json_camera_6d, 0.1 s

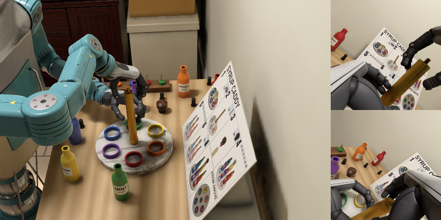R -109 -40 1331, 4 77 63, 93 -26 27, 43, tips 15 18 124, 21 76 126, 4 76 126. L -108 16 1383, 28 64 -71, -96 20 -19, 36, tips 15 -21 124, 21 -72 125, 4 -72 125. Base. Camera 1026, -4 -77 -64
{"right": {"position": [-0.109, -0.040, 1.331], "rotation": [-0.377, -0.576, 0.725, 0.926, -0.264, 0.271], "gripper": 0.043, "thumb": [0.015, 0.018, 0.124], "index": [0.021, 0.076, 0.126], "middle": [0.004, 0.076, 0.126]}, "left": {"position": [-0.108, 0.016, 1.383], "rotation": [-0.024, -0.737, -0.676, -0.961, 0.203, -0.188], "gripper": 0.036, "thumb": [0.015, -0.021, 0.124], "index": [0.021, -0.072, 0.125], "middle": [0.004, -0.072, 0.125]}, "base": [0.000, 0.000, 0.000]}

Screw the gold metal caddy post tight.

{"right": {"position": [-0.109, -0.040, 1.331], "rotation": [-0.709, -0.432, 0.558, 0.705, -0.471, 0.530], "gripper": 0.043, "thumb": [0.016, 0.017, 0.124], "index": [0.021, 0.076, 0.126], "middle": [0.004, 0.076, 0.126]}, "left": {"position": [-0.107, 0.016, 1.383], "rotation": [-0.024, -0.737, -0.676, -0.961, 0.203, -0.188], "gripper": 0.036, "thumb": [0.015, -0.021, 0.124], "index": [0.021, -0.072, 0.125], "middle": [0.004, -0.072, 0.125]}, "base": [0.000, 0.000, 0.000]}
